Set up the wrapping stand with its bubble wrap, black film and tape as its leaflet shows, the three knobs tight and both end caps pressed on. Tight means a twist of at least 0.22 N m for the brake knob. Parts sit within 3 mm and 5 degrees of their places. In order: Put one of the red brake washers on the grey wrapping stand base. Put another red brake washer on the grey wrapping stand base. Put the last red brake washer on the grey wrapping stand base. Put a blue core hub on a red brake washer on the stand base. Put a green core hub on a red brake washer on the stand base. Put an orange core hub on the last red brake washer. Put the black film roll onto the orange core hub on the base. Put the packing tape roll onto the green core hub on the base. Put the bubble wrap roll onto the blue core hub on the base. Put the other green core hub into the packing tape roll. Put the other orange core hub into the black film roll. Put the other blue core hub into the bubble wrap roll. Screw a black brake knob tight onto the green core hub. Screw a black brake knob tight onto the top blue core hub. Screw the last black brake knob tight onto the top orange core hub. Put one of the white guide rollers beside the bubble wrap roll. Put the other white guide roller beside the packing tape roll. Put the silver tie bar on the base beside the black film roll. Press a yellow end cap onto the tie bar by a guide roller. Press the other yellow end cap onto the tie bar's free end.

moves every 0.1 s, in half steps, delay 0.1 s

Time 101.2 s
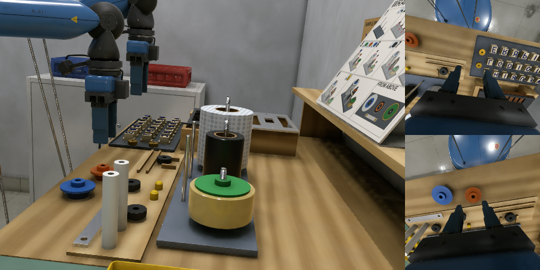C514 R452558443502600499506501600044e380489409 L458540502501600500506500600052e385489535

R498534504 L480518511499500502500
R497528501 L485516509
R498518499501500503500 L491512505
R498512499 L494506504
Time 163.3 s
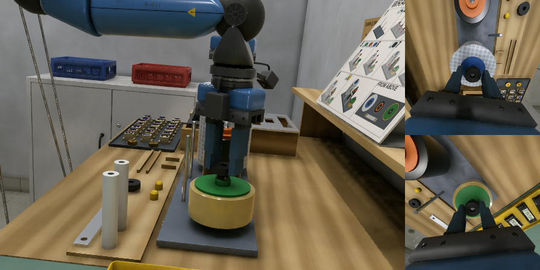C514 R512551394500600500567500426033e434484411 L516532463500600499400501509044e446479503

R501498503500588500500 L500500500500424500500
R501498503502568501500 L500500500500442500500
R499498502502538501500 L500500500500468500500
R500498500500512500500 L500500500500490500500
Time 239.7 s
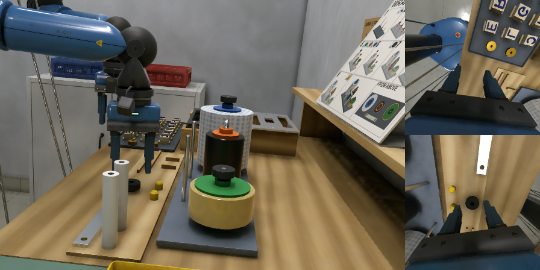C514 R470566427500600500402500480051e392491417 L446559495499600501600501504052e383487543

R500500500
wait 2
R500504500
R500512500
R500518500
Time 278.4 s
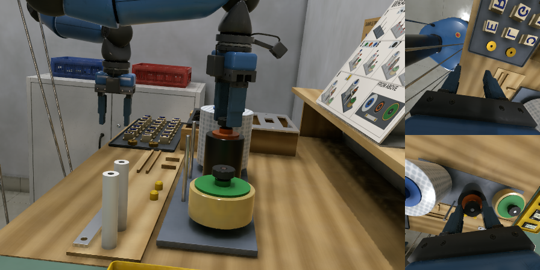C514 R514539429500600500540500408044e434484421 L446559495499600501600501504052e383487543

R500500500500444500500
R500498500500422500500
R500498500499406502500
R500500500499398502500
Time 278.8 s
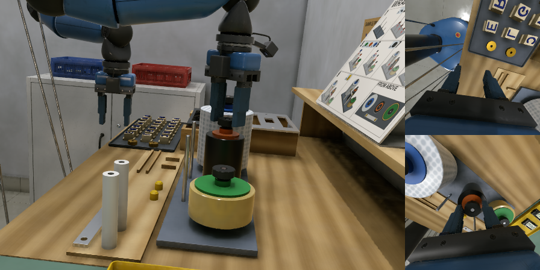C514 R514539429499600500588500453044e435484421 L446559495499600501600501504052e383487543

R500500500500398500500
R498500499500398500500
R498500499500398500500
R500498500500398500500
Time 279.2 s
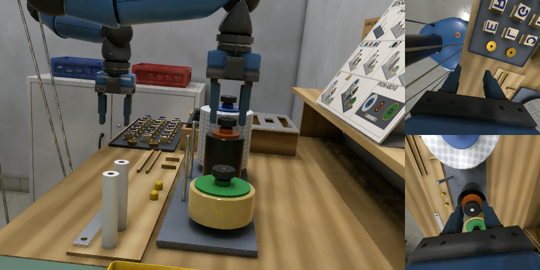C514 R514539429500600499598500520044e434484421 L446559495499600501600501504052e383487543

R501498498500398500500
R500500500500398500500
R500500500500398500500
R500498500500396500500
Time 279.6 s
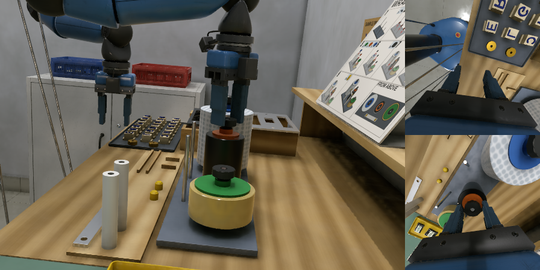C514 R514539429500600499555500584044e434484421 L446559495499600501600501504052e383487543

R500498500500398500500
R500500500499398502500
R500500500499398502500
R499500502500396500500
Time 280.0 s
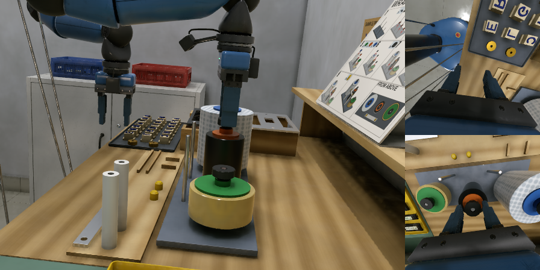C514 R514539429500600500479500598044e435484421 L446559495499600501600501504052e383487543

R499500502500396500500
R500500500500398500500
R500500500500398500500
R498500499500398500500
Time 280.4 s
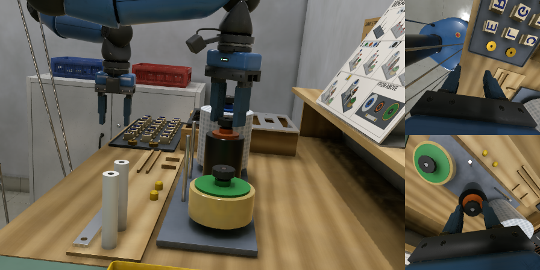C514 R514539429500600500415500553044e435484421 L446559495499600501600501504052e383487543

R500500500500398500500
R500500500500398500500
R500498500500398500500
R500498500500398500500
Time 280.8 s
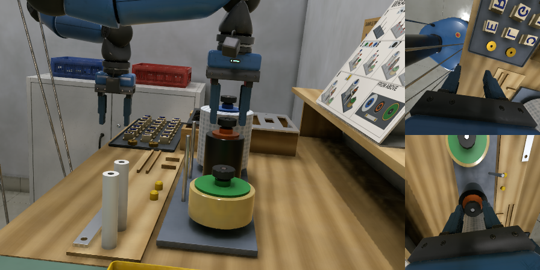C514 R514539428500600500403500477044e435484421 L446559495499600501600501504052e383487543

R500498500500400500500
R500500500500416500500
R500500500500436500500
R500500500500464500500
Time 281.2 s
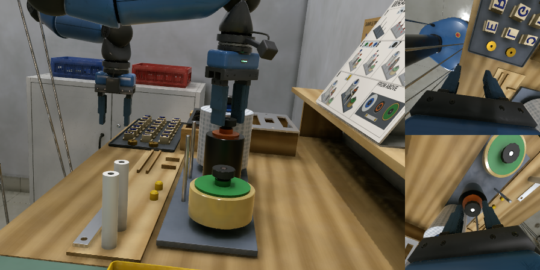C514 R514539428500600500436500423044e435484421 L446559495499600501600501504052e383487543

R500500500500488500500
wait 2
R500500500500500500460
R500500500500500500460
R500498500500500500460
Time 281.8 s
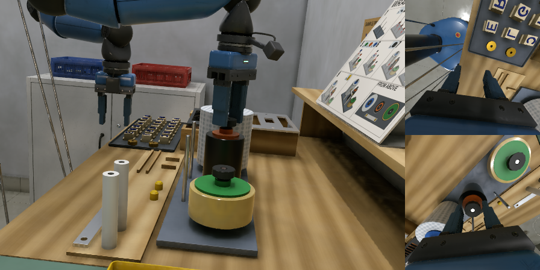C514 R514539428500600500441500420044e435484421 L446559495499600501600501504052e383487543

hold
R500500500500500500465
R499500502
hold
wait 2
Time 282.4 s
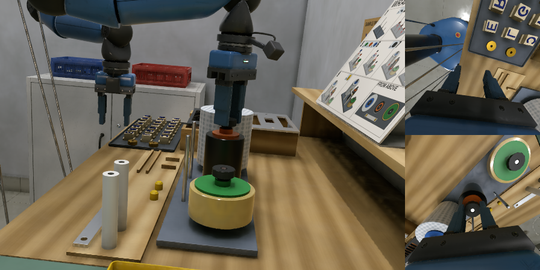C514 R514539428500600500441500420033e435484421 L446559495499600501600501504052e383487543

hold
R499500502501528498500
R499500502501560498500
R499500502500584500500
R499500502500600500500
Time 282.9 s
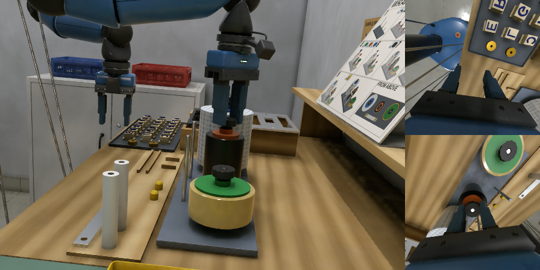C514 R514539428500600500414500449033e435484421 L446559495499600501600501504052e383487543

R499500502501608498500
R500500500501608498500
R500500500500608500500
R501500503500608500500
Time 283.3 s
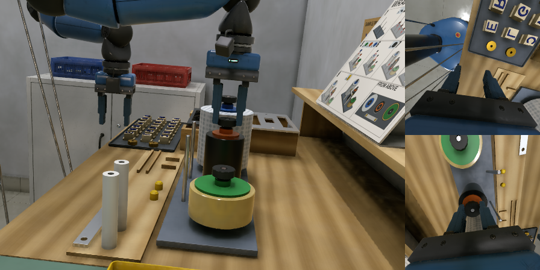C514 R514539428500600500404500529033e435484421 L446559495499600501600501504052e383487543

R501500503500608500500
R502498501500608500500
R502498501500608500500
R502498501498608499500
